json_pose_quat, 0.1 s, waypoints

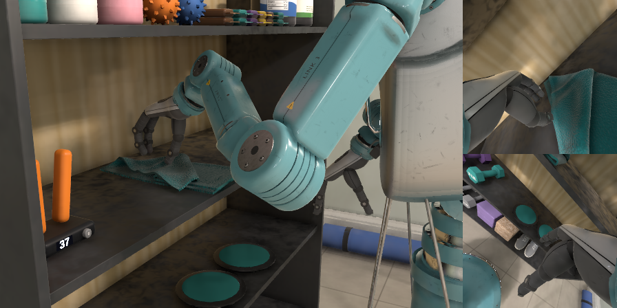R 252 -88 608, -17 0 -99, 99 0 -17, 96, tips 15 -12 123, 21 106 124, 4 106 125. L 562 170 762, 25 -2 -97, -96 8 -25, 40, tips 15 -19 124, 21 -74 126, 4 -74 125. Camera -1 922 1001, 45 -86 -25, -88 -47 0
{"right": {"position": [0.252, -0.088, 0.608], "rotation": [0.060, -0.705, -0.704, 0.059], "gripper": 0.096, "thumb": [0.015, -0.012, 0.123], "index": [0.021, 0.106, 0.124], "middle": [0.004, 0.106, 0.125]}, "left": {"position": [0.562, 0.170, 0.762], "rotation": [0.087, -0.672, 0.729, -0.094], "gripper": 0.040, "thumb": [0.015, -0.019, 0.124], "index": [0.021, -0.074, 0.126], "middle": [0.004, -0.074, 0.125]}}

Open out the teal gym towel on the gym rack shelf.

{"right": {"rotation": [0.054, -0.705, -0.705, 0.054]}, "left": {"position": [0.532, 0.182, 0.761], "rotation": [0.090, -0.675, 0.726, -0.096]}}
